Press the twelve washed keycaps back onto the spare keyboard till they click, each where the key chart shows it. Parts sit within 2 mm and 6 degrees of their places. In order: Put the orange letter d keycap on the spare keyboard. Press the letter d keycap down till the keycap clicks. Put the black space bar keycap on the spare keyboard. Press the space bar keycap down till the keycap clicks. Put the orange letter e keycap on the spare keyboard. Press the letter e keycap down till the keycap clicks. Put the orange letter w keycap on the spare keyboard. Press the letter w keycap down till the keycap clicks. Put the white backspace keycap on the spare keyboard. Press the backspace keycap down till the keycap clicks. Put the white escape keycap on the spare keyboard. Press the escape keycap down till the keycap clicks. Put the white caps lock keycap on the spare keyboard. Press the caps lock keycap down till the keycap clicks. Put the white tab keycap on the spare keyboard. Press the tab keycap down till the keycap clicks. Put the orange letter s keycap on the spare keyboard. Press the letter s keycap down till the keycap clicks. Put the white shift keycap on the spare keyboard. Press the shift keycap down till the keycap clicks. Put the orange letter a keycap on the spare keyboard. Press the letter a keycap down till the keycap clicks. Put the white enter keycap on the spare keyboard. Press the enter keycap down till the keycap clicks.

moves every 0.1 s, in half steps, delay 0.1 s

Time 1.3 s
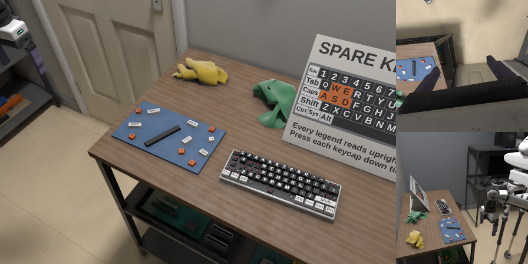C549 R386629425500600500408500539110e316594373

hold
B502497499
B506491496
B512482492
B517473489
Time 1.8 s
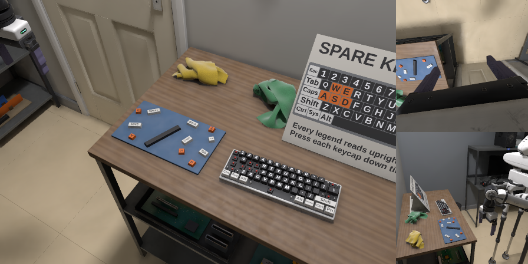C549 R389628426500600500408500540110e318594374

B521467486
B523464485
B524463485
B522465486
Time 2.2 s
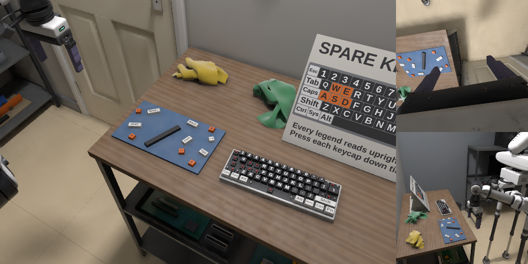C549 R413628427500600500410500544110e338594378

B519470487
B515477490
B509486494
hold
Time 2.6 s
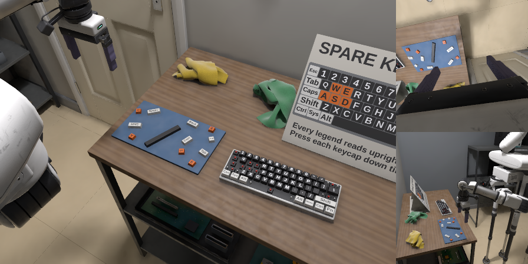C549 R433629428499600500412499547110e358594382

hold
hold
hold
hold
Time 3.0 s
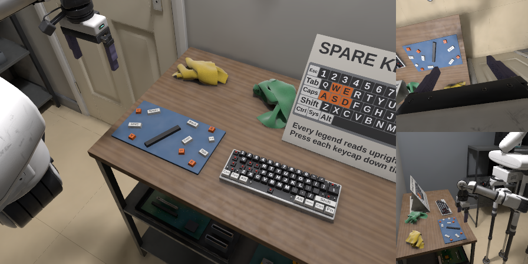C549 R433628428499600500412500547110e359594382

hold
hold
R512524506501488498460e504480497
R529550514503476499460e509478505
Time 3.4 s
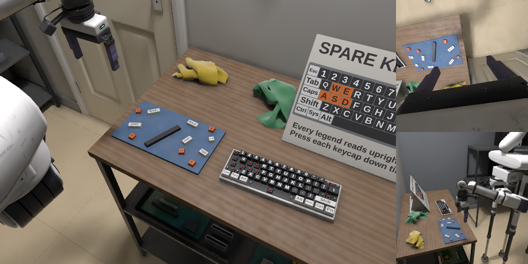C549 R434629428500600500411500546110e359594382

R544578524505462498460e520500522
R554596530505454498500e528524537
R557598529505452498500
R552584526507456499500
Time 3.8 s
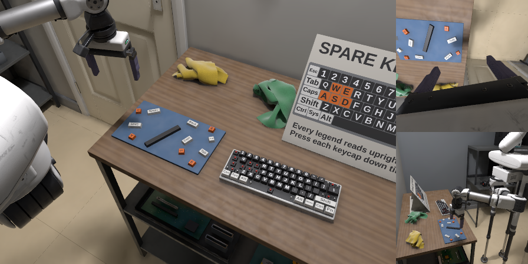C549 R443646433500600503402499518110e363594386

R539564520507466499500
R527544514505478498460
R514522507503488499460
R505506503500496500460
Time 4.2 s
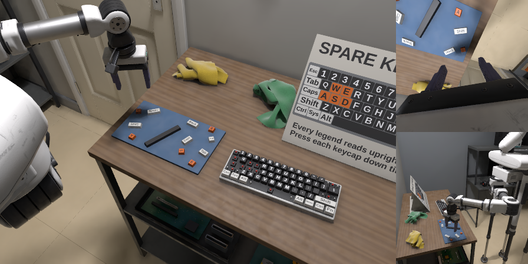C549 R451659437499600506400499496068e370598393

R500500500500500500462
hold
hold
hold
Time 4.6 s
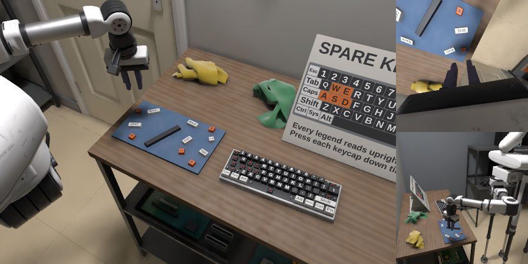C549 R451659437499600506400499496022e370599393

R496546504
R491590509
R488600510500502500500
R491580509
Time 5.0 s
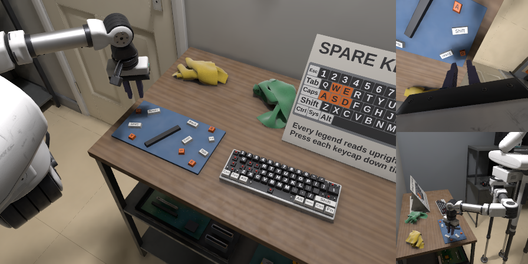C549 R450671439499600506400499496022e370603394

R494544504
hold
R500502500
R500500500
hold
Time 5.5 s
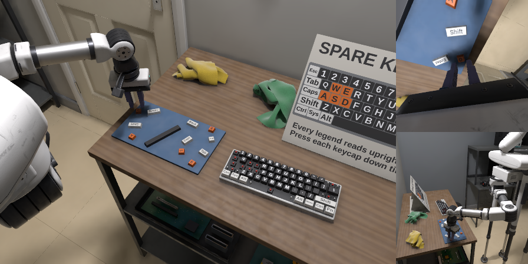C549 R449679439499600506400499497022e370609394

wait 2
R500506500
R501514498500502500500
R501516498
R503514499500500500496
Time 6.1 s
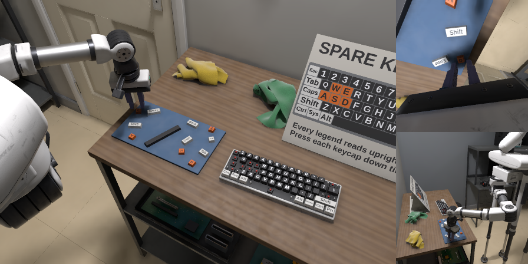C549 R449681439499600506400499497022e370609394

R500510500
hold
R500502500500500500506
R500500500500500500495
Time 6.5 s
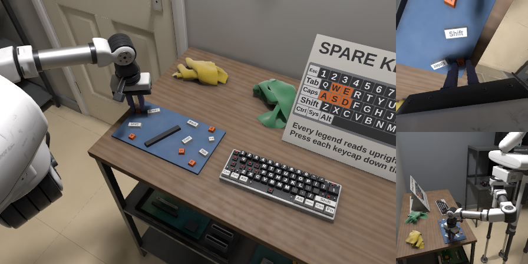C549 R449683439499600506400499497018e370610394

hold
hold
hold
R500490500
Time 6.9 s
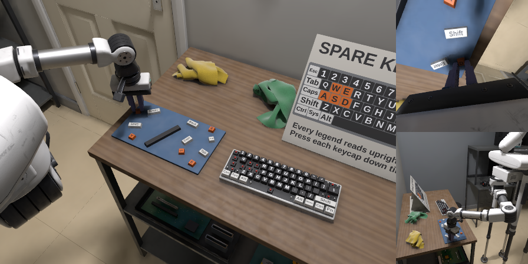C549 R449683439499600506400499497015e370610394

R502480496500498500500
R513470487500484500500
R531466475500464500500e512494511
R554466456500444500500e528492521
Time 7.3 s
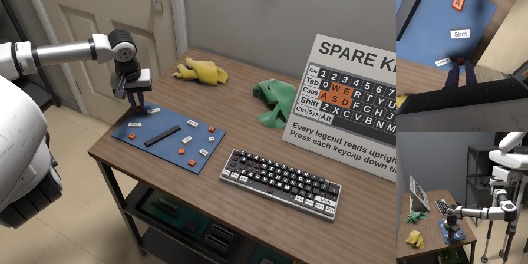C549 R451678437499600506401499489015e370608394

R574470439500428500500
R585474429500420500500
R588478428500418500500
R590482429500416500500
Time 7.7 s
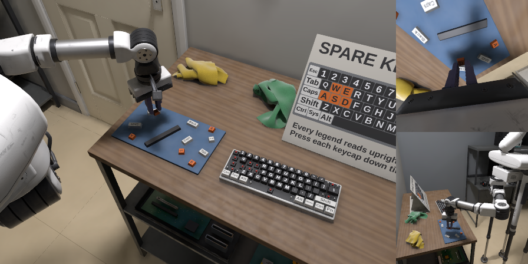C549 R467672425496600505420500440015e379606401

R592486430498416499500
R593490428498416499500
R594494424500416500500
R596496425500414500500
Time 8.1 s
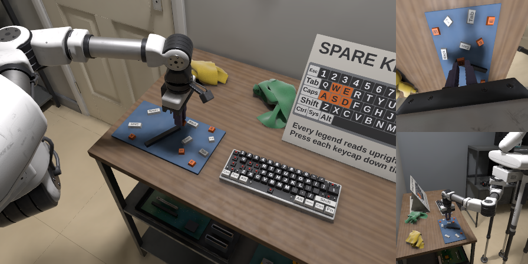C549 R487669410493600501470499405015e398605410

R597498428501414498500e603508518
R595498427501416498500e604512512
R595500427498416499500
R596504425498416499500
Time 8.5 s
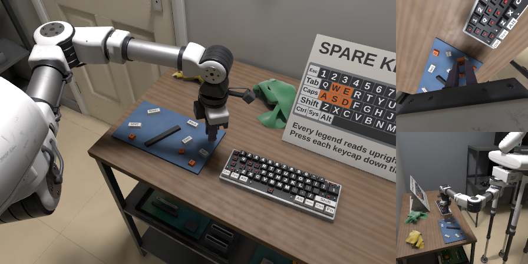C549 R508668395494600498531500405015e420606414

R593510426500418500500
R586512432500424500500
R575514440501432498500
R553518457501448498500
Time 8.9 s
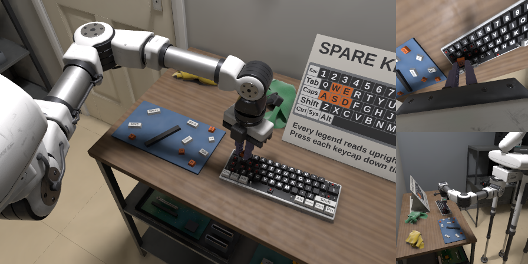C549 R527671380496600494578500438015e442607413

R531522473501464498500
R513520488500482500500
R504514496
hold
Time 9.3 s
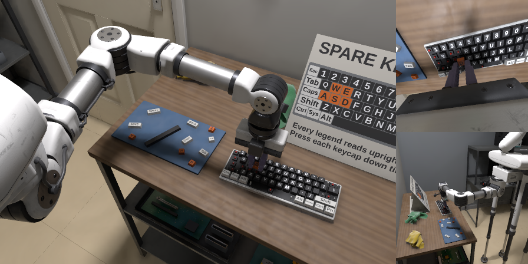C549 R533675375497600494590500457015e451609411

hold
hold
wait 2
R498506499
R499512497
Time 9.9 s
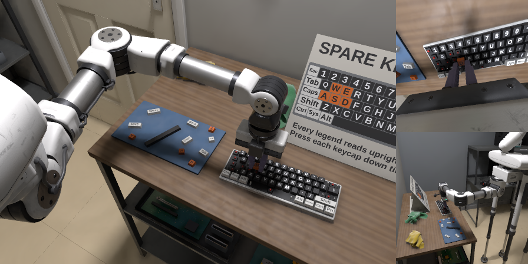C549 R533675375497600494590500457015e451609411

R499516497
R499516497
R498512499
hold
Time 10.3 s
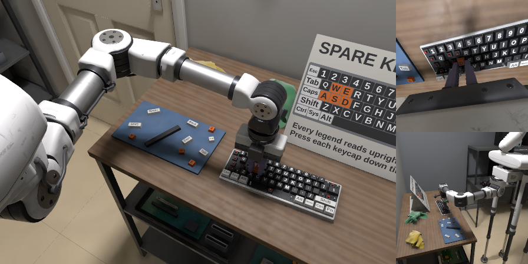C549 R533679374497600494590500457015e451611411

hold
hold
hold
R500500500500500500505
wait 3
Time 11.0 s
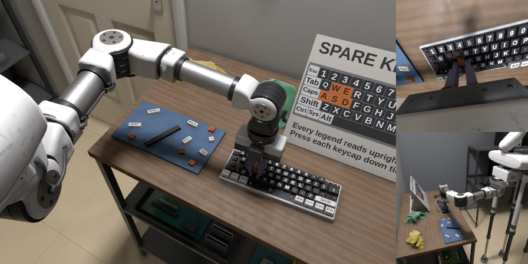C549 R533679374497600494590500457020e451611411

R503496504504500497500
R506492510510500494500
R506490510512500495500
R503494504506500496500
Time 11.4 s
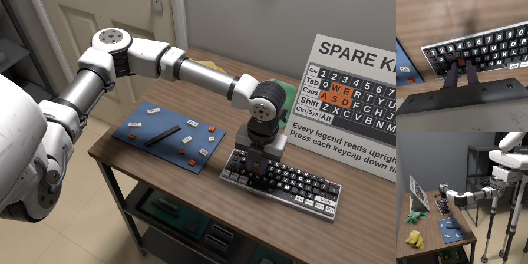C549 R533678375499600497590499457020e451610411

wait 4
R500500500500500500480
hold
hold
hold
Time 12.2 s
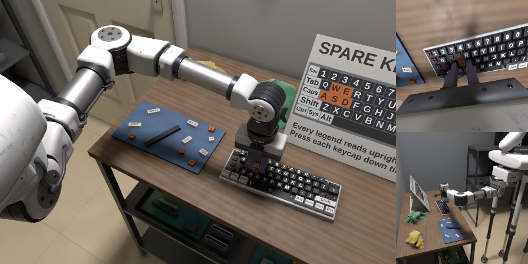C549 R534677376501600500590499457020e451609411

hold
hold
hold
hold
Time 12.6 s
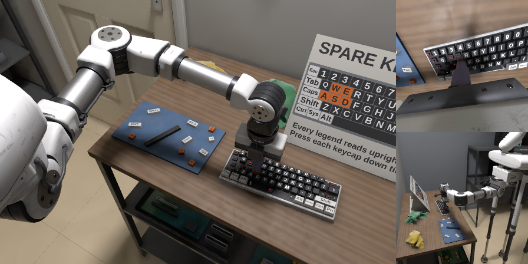C549 R534677376501600500590499457000e451609411

R500504500
R501510498
R501510498
R500508500
hold
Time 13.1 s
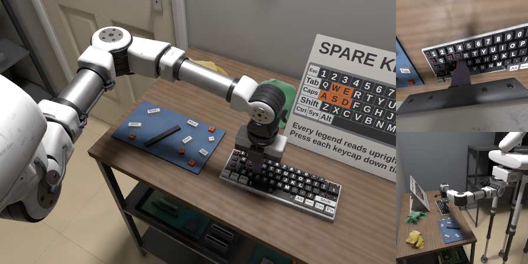C549 R534679376501600500590499457000e451610411

hold
R499504502500496500500
R497504501500490500500
R498508499500490500500
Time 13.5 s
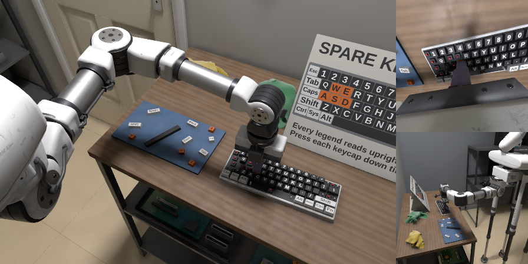C549 R534679376501600500591499459000e451610411

R500512500
R500516500
R500518500
R500520500
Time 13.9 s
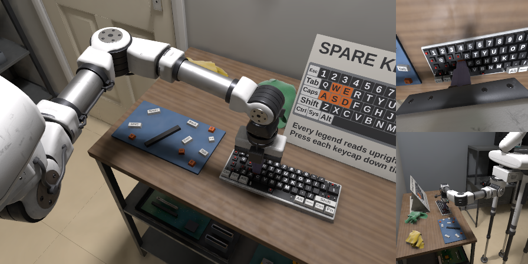C549 R534679376502600500592499462000e451610411

hold
hold
R498504499
R496486500499500502522
R482468509499506502500
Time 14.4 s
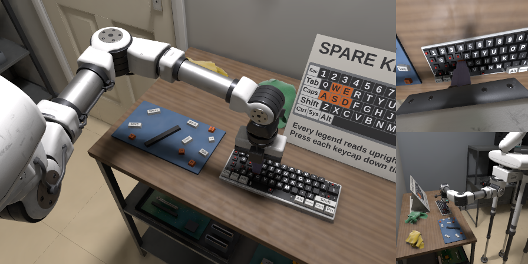C549 R534679376501600500592499462000e451610411

R465458520500512500500e459484511
R434464538500518500500e422486517
R408472554500524500500e391484516
R391478566500526500500e371486511
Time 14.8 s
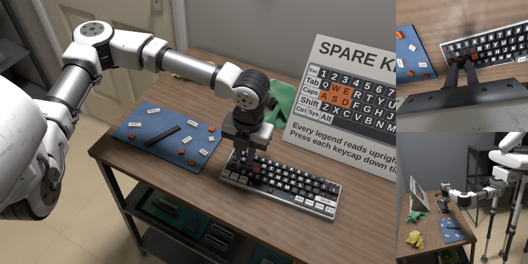C549 R523671381501600500588499452022e442607413

R385484567500528500500
R385496567499528502500
R387508568499528502500
R388512566501528503500
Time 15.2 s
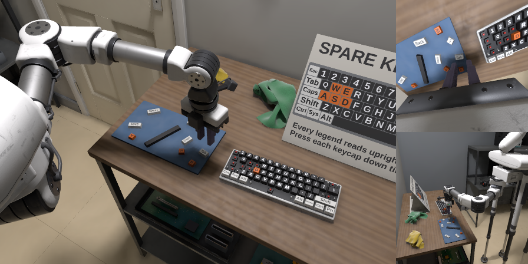C549 R499669395501600500576499435022e413604413

R390514563502528501500
R398522556500524500500
R412528545499522502500e416518462
R439534532499518502500
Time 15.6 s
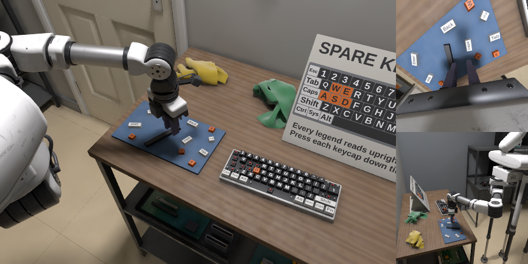C549 R476673408501600500563499422022e388605405

R468532520500512500500
R488524510
R496514503
R500506500
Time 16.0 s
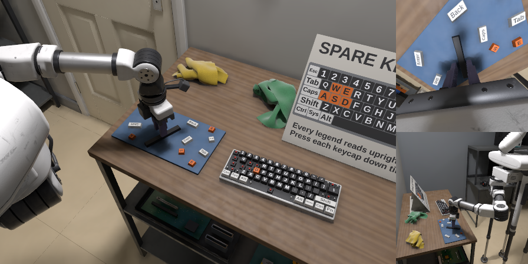C549 R469679411501600500557499418022e380609401

hold
hold
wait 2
R502510501
R504518502500502500500
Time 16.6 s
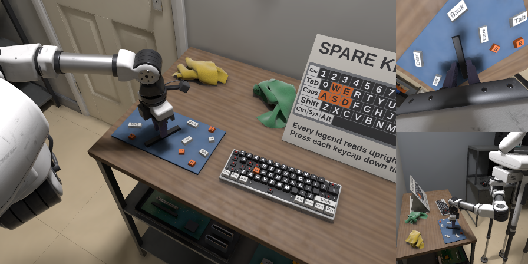C549 R469679411501600500557499418022e380609401

R504520502
R501514503500500500496
R500510500
R500506500
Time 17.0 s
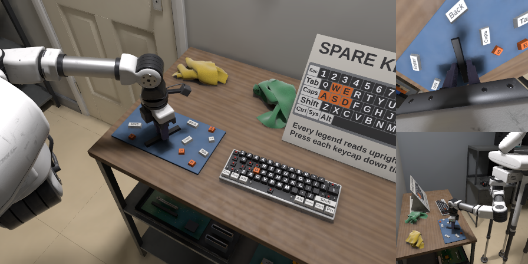C549 R470683412501600499556499417022e381611402

R500502500500500500506
hold
R500500500502500501495
hold
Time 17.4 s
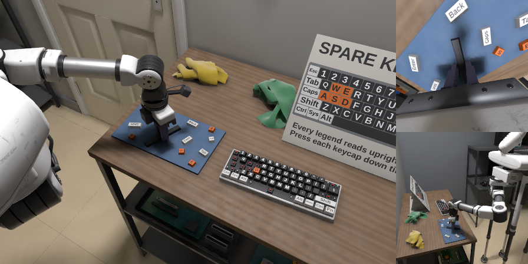C549 R470683411501600499556499417018e381611402

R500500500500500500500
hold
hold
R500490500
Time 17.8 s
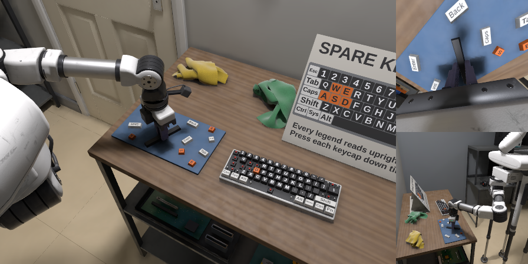C549 R470683411501600500556500417015e381611402

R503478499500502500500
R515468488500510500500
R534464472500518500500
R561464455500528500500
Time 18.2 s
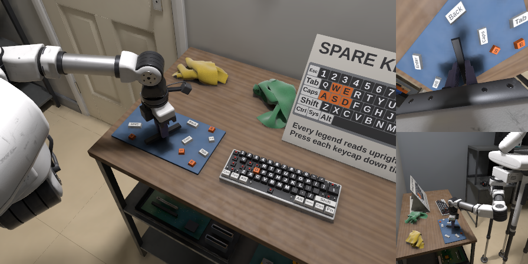C549 R471679411501600500554500416015e382609402

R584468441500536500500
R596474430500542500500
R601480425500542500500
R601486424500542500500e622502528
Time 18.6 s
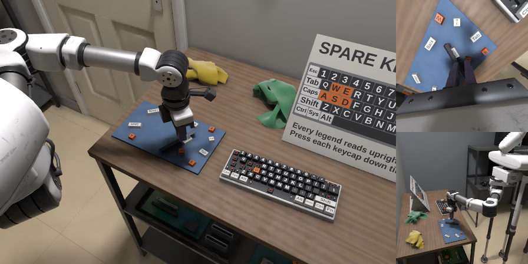C549 R488672399501600500531500405013e398605410

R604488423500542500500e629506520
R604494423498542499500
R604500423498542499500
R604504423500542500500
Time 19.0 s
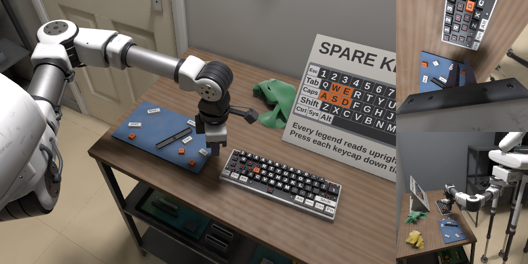C549 R510670383500600500500500400013e426606415

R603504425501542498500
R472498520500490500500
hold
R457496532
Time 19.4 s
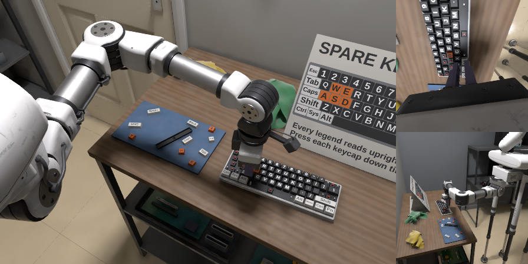C549 R524671373499600500482500402013e443606413

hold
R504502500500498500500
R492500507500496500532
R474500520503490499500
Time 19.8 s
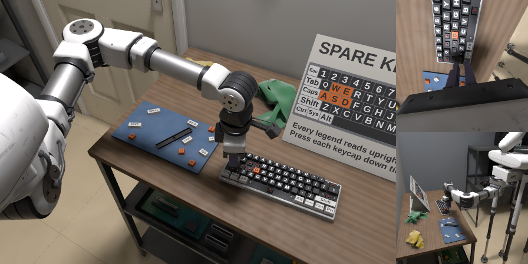C549 R519670377500600499489499401013e436605414

R458502535504482500500
R438504552507472499500
R421504563509466500500e404496499
R414506568509462500500
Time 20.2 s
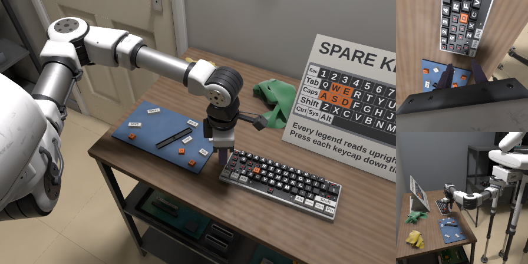C549 R510671384500600503502503400045e426604414

R414508568508462502500
R413508570510462503500
R415512567509462505500
R424518562507466504500
